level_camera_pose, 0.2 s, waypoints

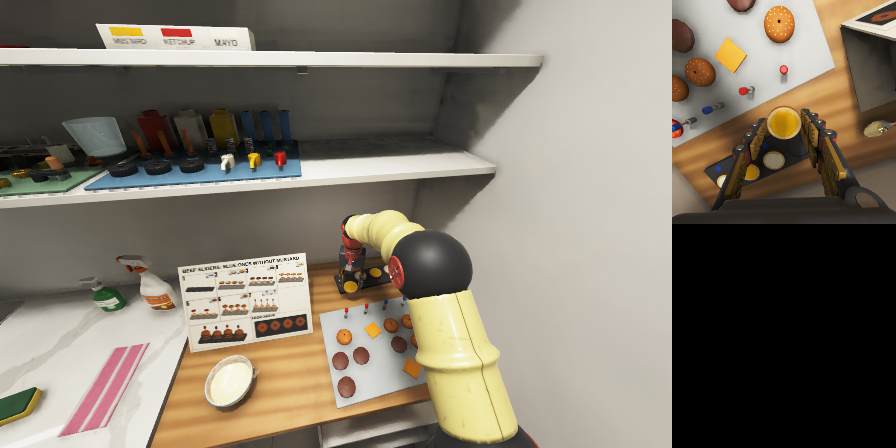R 60 703 591, 0 100 -2, -98 0 18, 54. Base. Camera 807, 0 57 82, 100 0 0
R515676398500600498402500518054 B500500500

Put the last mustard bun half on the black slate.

R513678411500600500403500526051
